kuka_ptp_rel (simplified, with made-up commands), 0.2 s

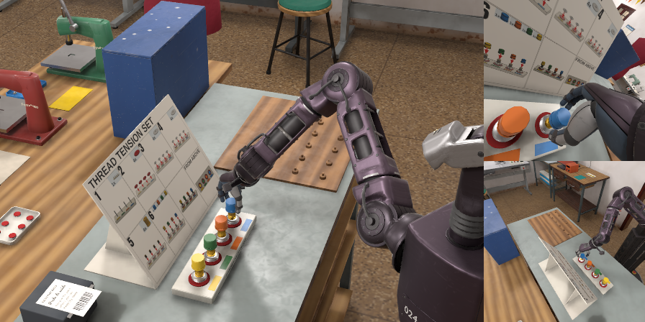R joints 32 133 -79 117 59 -44 110, 151 -601 82, 0 0 -100, -1 -100 0, 46, tips 13 10 104, 20 68 105, 5 68 105, -8 34 55, -18 33 49. Torso joints 605. Base. Camera 860 538 1127, -45 -69 -57, -83 56 -2

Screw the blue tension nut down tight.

PTP_REL {A1 -0.84, A2 2.58, A3 -6.22, A4 -2.75, A5 -5.90, A6 21.99, A7 -15.60}
SET_little({little_x 0.4, little_y 0.0, little_z 1.5})
